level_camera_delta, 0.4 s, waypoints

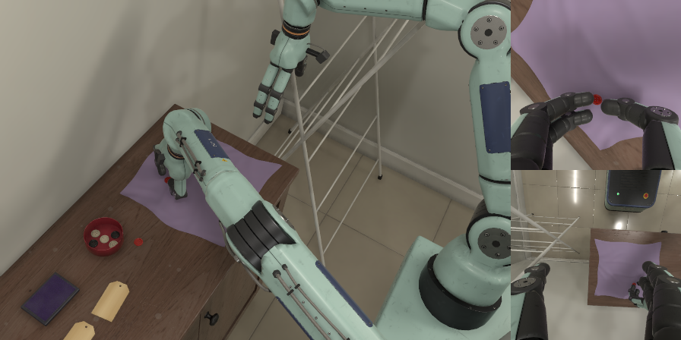R 170 912 951, 0 100 0, -50 0 -86, 152, tips 0 -92 177, 15 90 178, -15 90 178. L -90 1161 855, -17 96 24, 38 28 -88, 11, tips 0 19 159, 15 -12 160, -15 -16 160. Camera 1182, 9 79 61, 99 -11 0

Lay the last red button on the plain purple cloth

R500500500 L490464469495515500525t500512501i500483500m500487500
